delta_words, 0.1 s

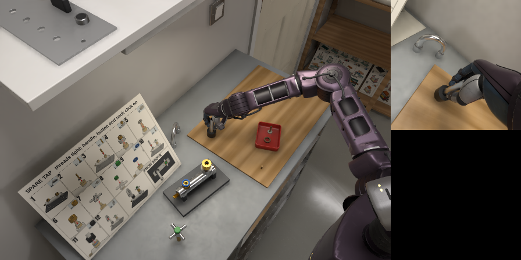R 48 896 705, 0 100 0, -71 0 70, 10, tips 13 26 105, 20 48 105, 5 47 105, -9 34 54, -18 33 49. Base. Camera 965, -1 79 61, 100 1 0

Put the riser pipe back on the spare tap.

R up 12 close 10t501507498i499497499m500497499r500500499l501500498 B500500500
